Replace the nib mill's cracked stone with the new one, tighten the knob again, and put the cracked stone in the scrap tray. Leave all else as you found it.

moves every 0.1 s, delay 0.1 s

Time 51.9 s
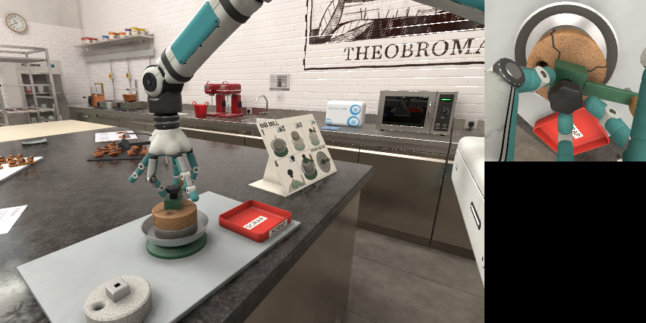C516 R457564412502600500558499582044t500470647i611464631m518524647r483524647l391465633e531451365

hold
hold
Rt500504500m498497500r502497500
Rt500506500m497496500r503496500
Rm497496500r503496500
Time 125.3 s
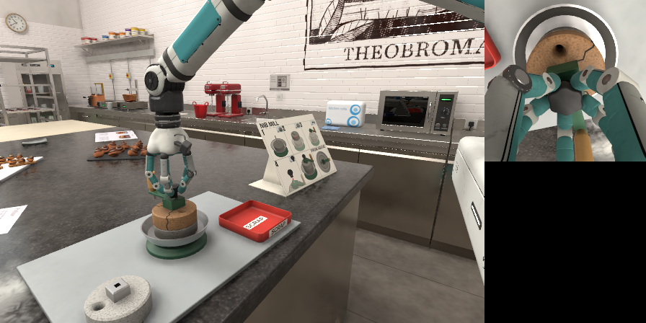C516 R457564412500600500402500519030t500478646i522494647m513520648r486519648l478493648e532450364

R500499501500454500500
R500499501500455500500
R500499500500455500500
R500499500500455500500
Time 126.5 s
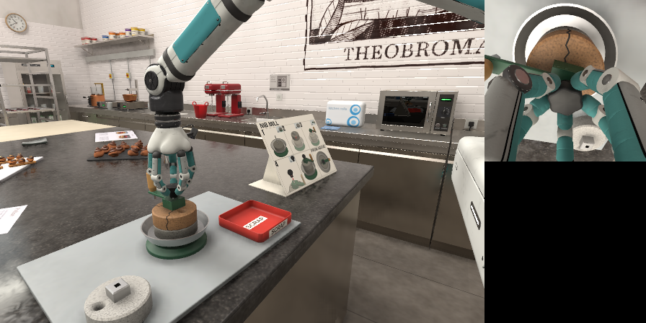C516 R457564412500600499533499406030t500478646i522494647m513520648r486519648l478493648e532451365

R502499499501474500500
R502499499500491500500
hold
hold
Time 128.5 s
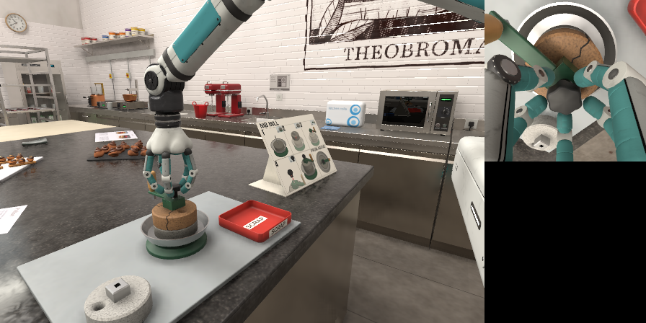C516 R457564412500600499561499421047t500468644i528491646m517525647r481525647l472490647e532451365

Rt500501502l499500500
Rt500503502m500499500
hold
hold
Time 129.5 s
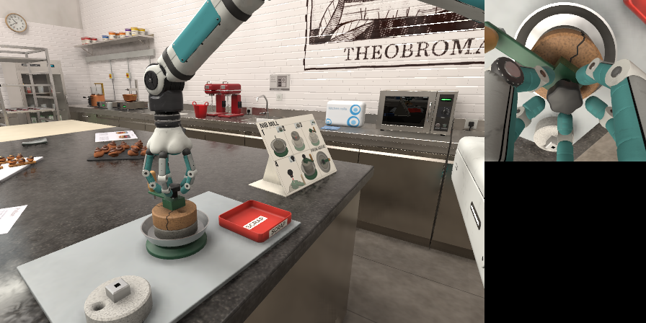C516 R457564412500600499535499406045t500469646i529491646m518525647r482525647l470490647e532450365

R501499500501545500500
R501499500501545500500
R501499500500545500500
R502499500500545500500
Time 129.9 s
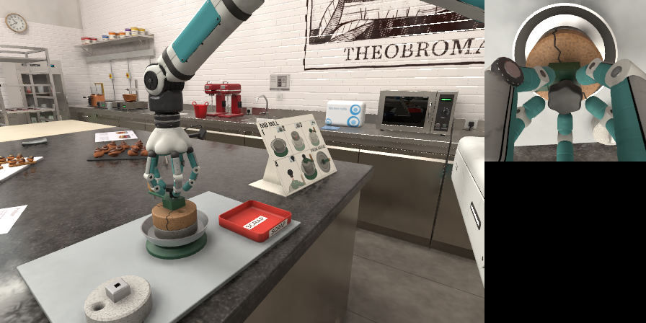C516 R457564412500600500467500405045t500469646i529491646m518525647r482525647l470490647e532450364

R502499500500545500500
R501499500500545501500
R501499501500546500500
R502499501500546500500
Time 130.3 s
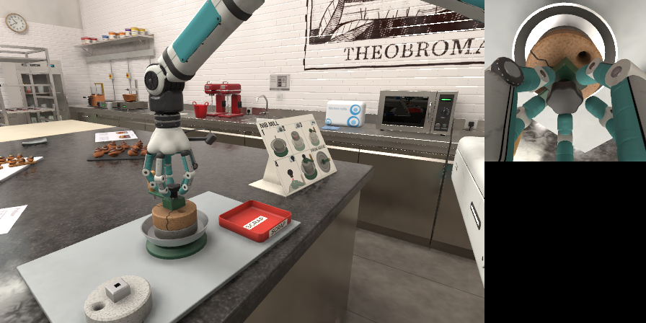C516 R457564412500600500414500449045t500469646i529491646m518525647r482525647l470490647e532450364

R501499500500545500500
R501499500500545500500
R501499500500545500500
R502499500500545500500
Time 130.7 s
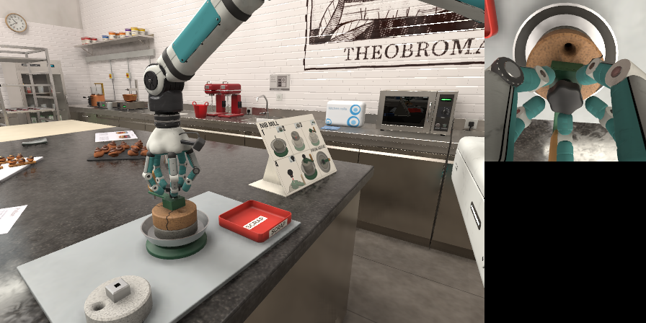C516 R457564412500600500401500516045t500469646i529491646m518525647r482525647l470490647e532451364

R502499500500545500500
R502499500500545501500
R502499500500545501500
R501498501500545500500
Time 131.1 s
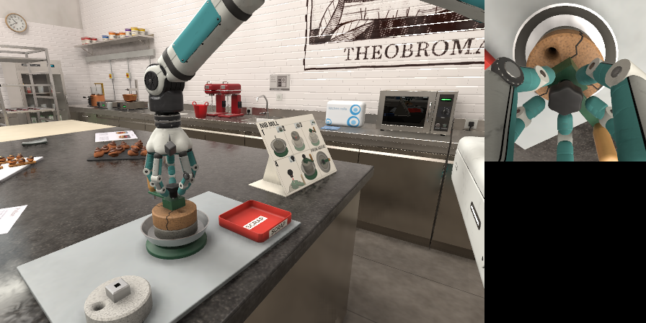C516 R457564412500600500434500575045t500469646i529491646m518525647r482525647l470490647e532450364

R501499501500546500500
R501499500500546500500
R502499500500545500500
R502499500500545500500
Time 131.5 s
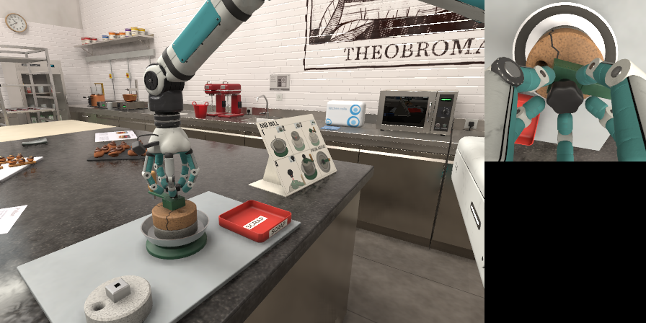C516 R457564412500600500499500600045t500469646i529491646m518525647r482525647l470490647e532451364

R502499500500545500500
R501499500500545501500
R501499500500545501500
R501499500500545500500
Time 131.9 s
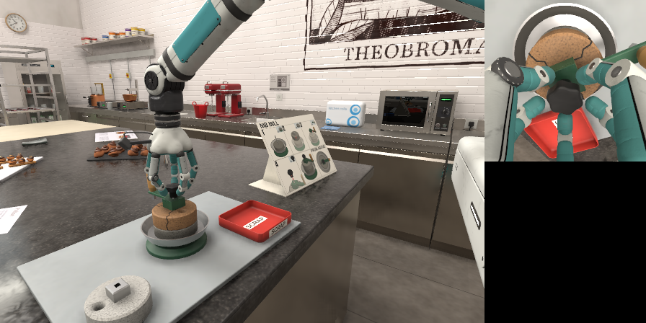C516 R457564412500600500563500578045t500469646i529491646m518525647r482525647l470490647e532450364

R501499500500545500500
R502499500500545500500
R502499500500542500500
R501499500500526500500
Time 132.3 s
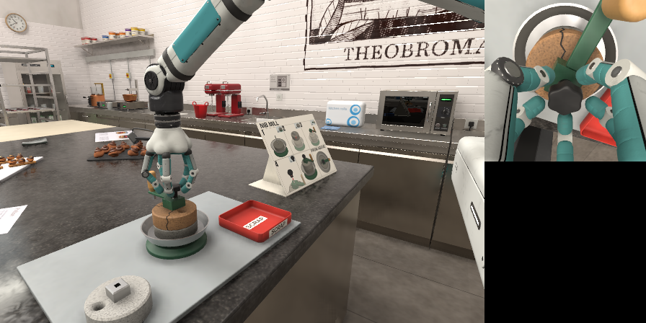C516 R457564412500600500598500521045t500469646i529491646m518525647r482525647l470490647e532450364

R501499500500509500500
hold
hold
Rt500508500i493502500m495494500r505494500l508503500
hold
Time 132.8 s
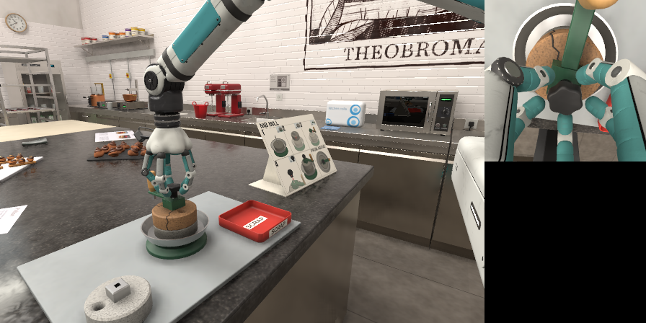C516 R457564412500600500599500513043t500471647i528491647m518524647r483524647l472491647e532451364

Ri493502500m496494500
hold
Rt500504499m498497499r502496499l504501499
Rt500505499i496501499m497495498r503494498l505502498
Rt500506499i494501499m496494498r504493498l507502497
Rt500507498i493501498m495492497r505492497l508502497
Rt500507497i492501498m495491496r506491496l509503496
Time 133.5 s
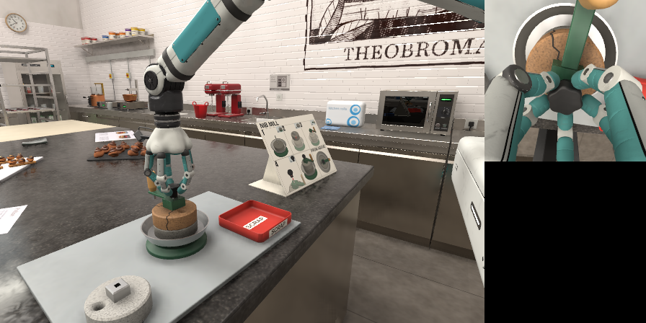C516 R457564412500600500599500513030t500477647i522493647m514519647r486519648l478493647e532451364

Rt500507496i491501496m494491495r507490495l510503495
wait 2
R501499500500481500500t500501499i499501499m499499499r501499499l501501499
R501499500500461500500t500502499i499501498r501499498l502501499
R501499500500455501500i498502498m498498497r502499497l503502499
R502499500500455501500t500504498i496502497m498496497r503498497l505503498
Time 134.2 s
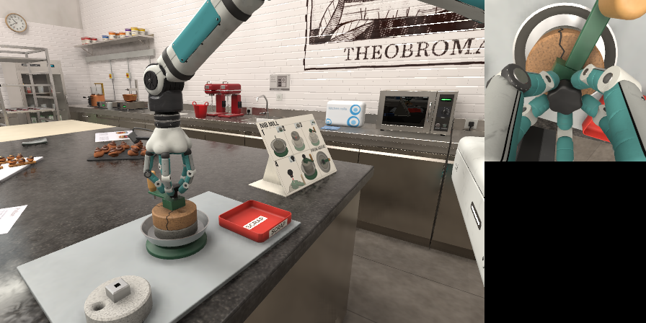C516 R456564412500600500587500549032t500476647i523493647m514520647r485520647l477492647e532450364

R502499500500455500500t500505498i495501497m497494497r505496497l506504497
R502498501500454500500t500506497i493501498m497493497r506495497l507504497
R501498501500454500500
R501498501500455500500
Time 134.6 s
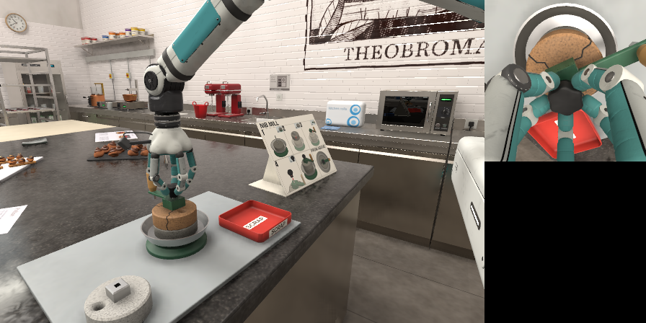C516 R457564412500600500535500594031t500477647i523493646m514519646r487520646l478493647e532450364

R501498501500455500500
R501498501500455500500
R501498501500454501500
R501498500500454501500
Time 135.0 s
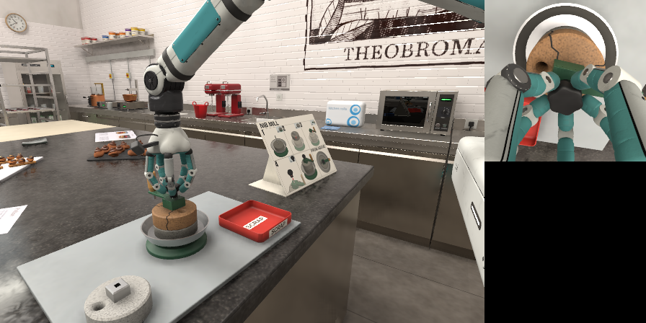C516 R457564412500600500467500594031t500477646i522493647m514519646r487520646l478493647e532450364

R501498500500455500500
R501499500500455500500t500501500i498500499m498498500r500497501l502500499
R501498500500455500500t500502500i497501499m497497500r501495501l503499499
R501498500500455500500i496501499m496496500r502494500
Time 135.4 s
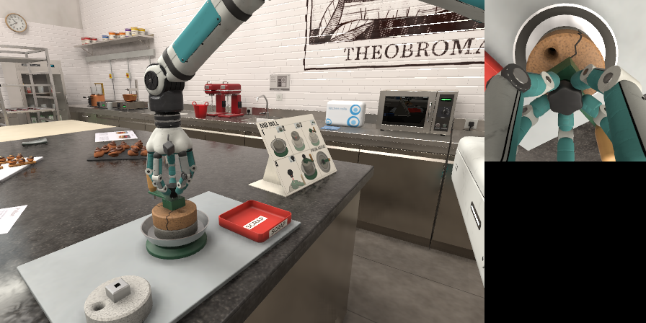C516 R457564412500600500414500551032t500476647i523493647m514520647r486519647l477493647e532450364

R501499500500454500500t500505499i495501498m495494499r503493499l505501498
R502500500500454500500t500506498i493501498m495493498r505494497l506503497
R502500501500455500500t500508497i492502497m496493496r506495496l507505496
R502500501500455500500
